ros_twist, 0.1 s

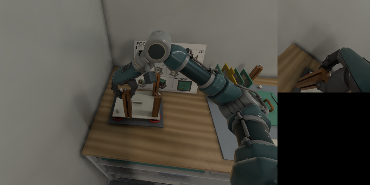R 459 -15 273, 0 0 -100, 22 97 0, 18, tips 16 28 124, 23 61 125, 6 62 125, -10 43 56, -22 42 51. Base. Head -9 49. Camera 130 -16 657, 65 -10 -75, -16 -99 0

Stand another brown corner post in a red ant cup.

twist: {linear: {x: 0.190, y: 0.023, z: 0.002}, angular: {x: 0.00, y: 0.00, z: 0.00}}
gripper: {position: 0.003}
thumb: {thumb_x: 0.000, thumb_y: 0.000, thumb_z: 0.000}
index: {index_x: 0.000, index_y: 0.000, index_z: 0.000}
middle: {middle_x: 0.000, middle_y: 0.000, middle_z: 0.000}
ring: {ring_x: 0.000, ring_y: 0.000, ring_z: 0.000}
little: {little_x: 0.000, little_y: 0.000, little_z: 0.000}
cmd_vel: {linear: {x: 0.000, y: 0.000}, angular: {z: 0.00}}
head: {pan: 0.00, tilt: 0.00}
